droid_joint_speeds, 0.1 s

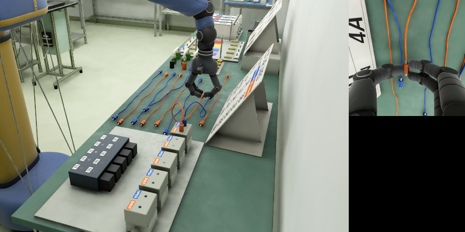R joints 88 3 -123 46 -63 21 -32, 991 -31 40, 0 1 -100, -99 15 0, 7, tips 0 -17 158, 15 12 160, -15 13 160. Torso joints 849. Camera 1176 -1233 622, -22 84 -49, 97 26 2

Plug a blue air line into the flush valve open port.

[0.02, -0.14, -0.10, 0.03, 0.08, 0.06, -0.38, 1.00, 0.000, 0.000, 0.000, 0.000, 0.000, 0.000, 0.000, 0.000, 0.000, 0.000]
